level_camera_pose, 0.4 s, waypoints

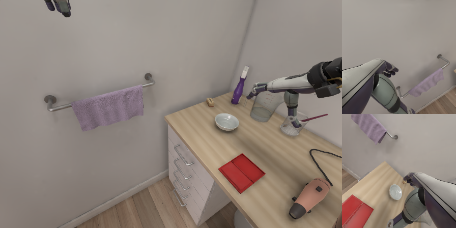R 302 274 347, 7 100 3, -48 1 88, 93, tips 15 -26 112, 21 123 106, 4 127 108, -12 125 107, -30 119 84. L -230 20 389, 0 100 0, 50 0 -86, 93, tips 15 10 122, 21 -103 119, 4 -105 123, -13 -106 119, -28 -102 98. Camera 1326, 0 63 77, 100 0 0
R575568337507600503452501588093t500500500i500500500m500500500r500500500l500500500 L442505347500600500550500414093t500500500i500500500m500500500r500500500l500500500

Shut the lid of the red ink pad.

R580593335508600503452501588093t500506505i500496503m500495504r500495504l501497504 L443505347
